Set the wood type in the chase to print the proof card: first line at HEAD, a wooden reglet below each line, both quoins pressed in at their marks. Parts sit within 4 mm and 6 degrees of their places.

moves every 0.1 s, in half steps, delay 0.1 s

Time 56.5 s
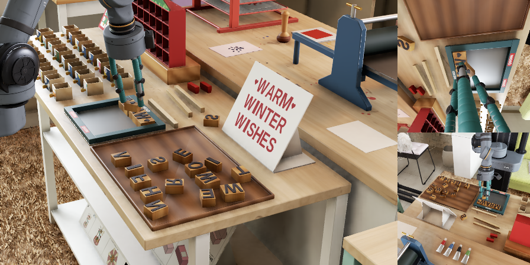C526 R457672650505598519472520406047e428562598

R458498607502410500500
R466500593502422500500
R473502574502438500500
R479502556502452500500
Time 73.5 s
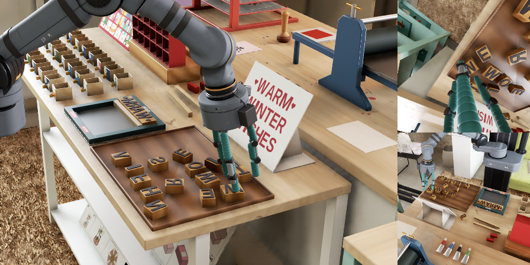C526 R523678553520598505406521475058e456578553

R498516502
R500518500
R500516498
R500512500
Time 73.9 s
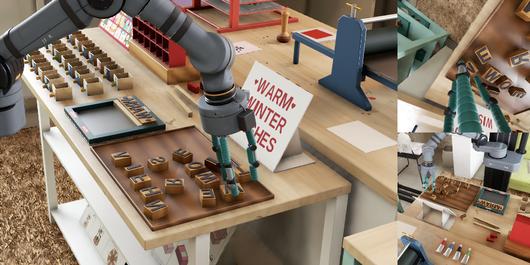C526 R523682553520598505406521474058e457579553

R500508500500500500487
hold
hold
hold
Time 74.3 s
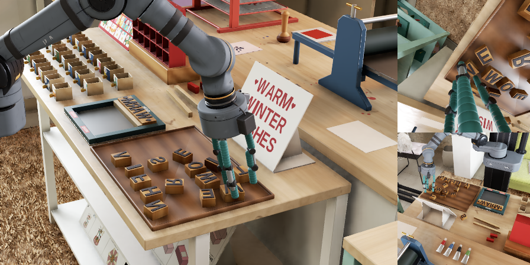C526 R523683553520598505406521474048e458580553

R500498500500500500494
R500492500
R500484500
R498472502
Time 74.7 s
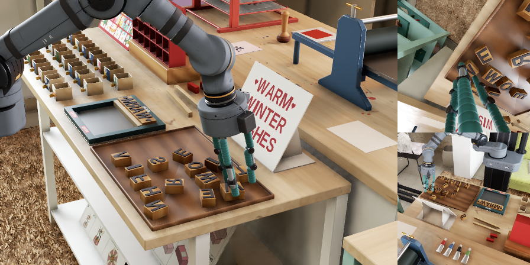C526 R523680553520598505406521475047e457579553

R493464507500496500505
R484462521500488500500
R473466534500480500500e471480507
R457478550500470502500
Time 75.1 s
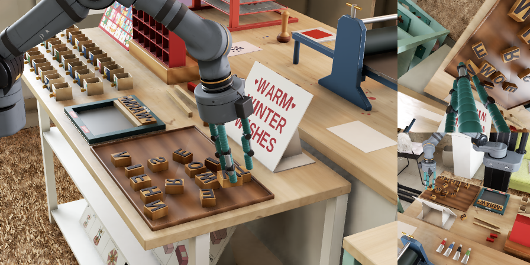C526 R520673558520598507408521467047e452574554

R444492567500458502500
R430500584500448502500
R421500595502444502500
R417498601502440502500
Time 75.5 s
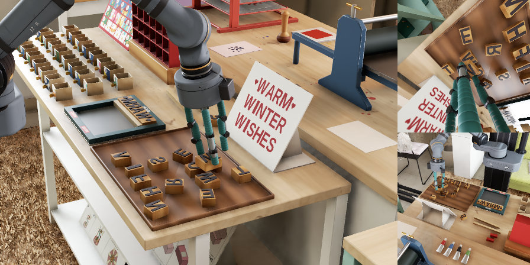C526 R503672577516598514430521432047e444568560

R414500603502438502500
R414502603500438502500
R412500603500438502500
R412500603500438502500
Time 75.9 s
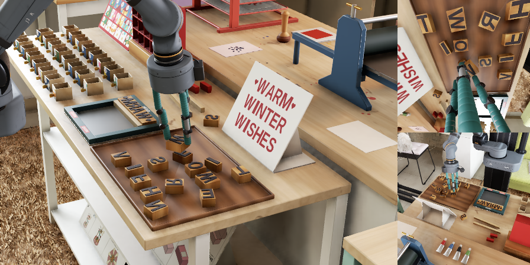C526 R484672599508598519469520407047e436563569

R414500603502438504500e478496542
R414500603502438504500e480500546
R415500601502438502500
R419502593500442500500
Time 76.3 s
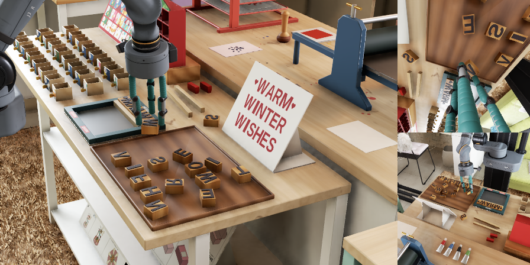C526 R467672619499598520509520402047e431561579

R428500584500450502500
R440500569500458502500
R455502554502466502500
R471506534502478502500
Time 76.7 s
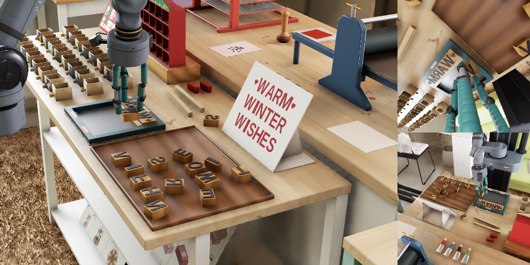C526 R453672635491598518542520412047e429561588

R484510519502488500500
R493510509
R498508502
R500506500
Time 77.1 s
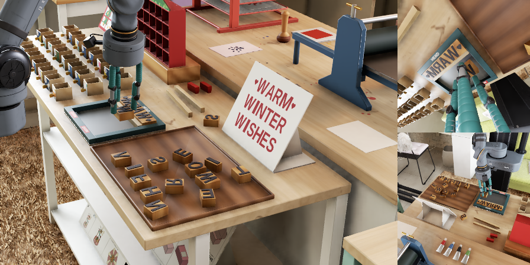C526 R451674637491598518545520413047e429562591

hold
hold
hold
R500502496
R501508494500500502500
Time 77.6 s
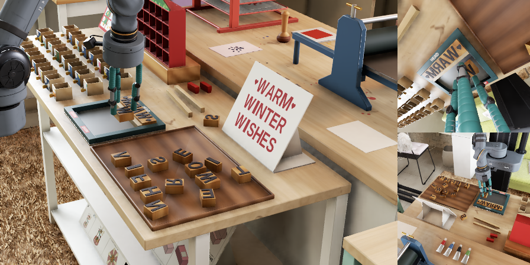C526 R452675636491598518545520413047e429562591

R500516496
R500522498
R500524500
R500524500
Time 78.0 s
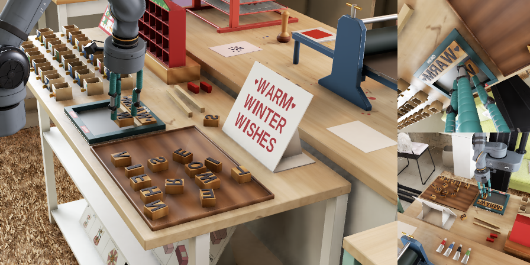C526 R452680636490598518545521413047e431565592

R500518498
R502510498
R502504496
R502502496
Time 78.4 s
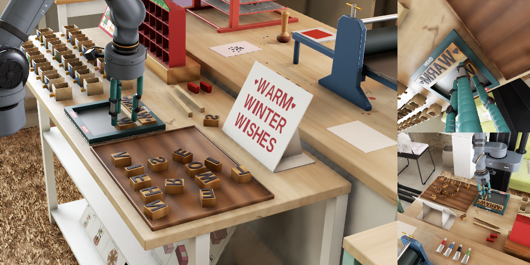C526 R452682635490598518545521413047e432566593

R500502498
R500504498
hold
hold
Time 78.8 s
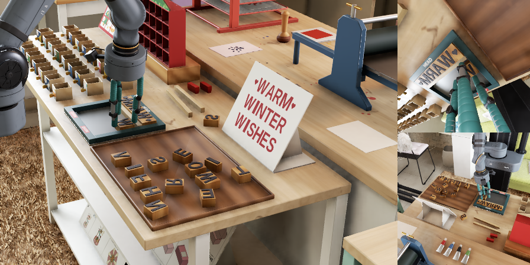C526 R452683635490598518545521413047e432566593

R500500500500502500515
R500500500500500500506
hold
R500500500500500500500
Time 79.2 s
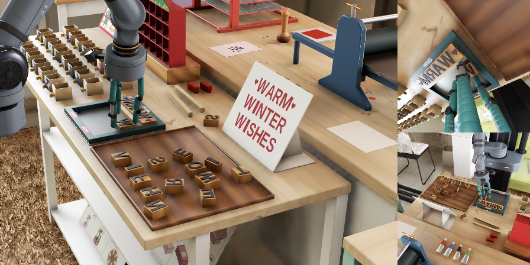C526 R452683635490598519545521413053e432566593

R500498500
R500492500
R502486498
R509478493500506500500
R522474482500514500505
